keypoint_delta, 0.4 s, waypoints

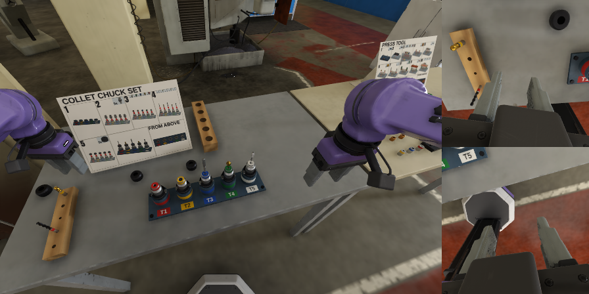R 247 369 228, 0 100 1, 98 0 19, 59. L -425 423 290, 0 100 0, 100 0 -1, 38. Base. Head 0 49. Camera 1473, 0 75 66, 100 0 0

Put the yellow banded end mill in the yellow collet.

R500500500500500500500500501 L378529494497501499497500499 B500500500
